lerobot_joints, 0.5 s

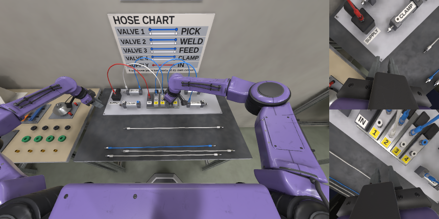R joints 98 19 68 81 -60 -74 30, 568 -31 120, 12 13 -99, 76 -65 1, 26. L joints 103 66 60 78 -47 -71 -32, 570 429 117, 19 -25 -95, -81 -59 -1, 26. Torso joints 828. Base. Head 0 54. Camera 123 0 684, 58 0 -81, 0 -100 0
{"right_j1.pos": 98.1, "right_j2.pos": 19.1, "right_j3.pos": 67.9, "right_j4.pos": 80.6, "right_j5.pos": -60.3, "right_j6.pos": -73.8, "right_j7.pos": 30.1, "right_grip.pos": 28, "left_j1.pos": 102.7, "left_j2.pos": 66.5, "left_j3.pos": 59.6, "left_j4.pos": 78.0, "left_j5.pos": -46.5, "left_j6.pos": -70.7, "left_j7.pos": -31.8, "left_grip.pos": 28, "t1.pos": 828.2, "forward.pos": 0.0, "left.pos": 0.0, "turn_left.pos": 0.0, "pan.pos": 0.1, "tilt.pos": 54.4}

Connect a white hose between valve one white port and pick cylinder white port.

{"right_j1.pos": 102.3, "right_j2.pos": 33.6, "right_j3.pos": 62.2, "right_j4.pos": 92.8, "right_j5.pos": -54.4, "right_j6.pos": -91.0, "right_j7.pos": 19.6, "right_grip.pos": 37, "left_j1.pos": 108.5, "left_j2.pos": 64.3, "left_j3.pos": 54.9, "left_j4.pos": 96.2, "left_j5.pos": -59.7, "left_j6.pos": -85.4, "left_j7.pos": -11.9, "left_grip.pos": 34, "t1.pos": 828.6, "forward.pos": 0.0, "left.pos": 0.0, "turn_left.pos": 0.0, "pan.pos": -0.1, "tilt.pos": 54.3}
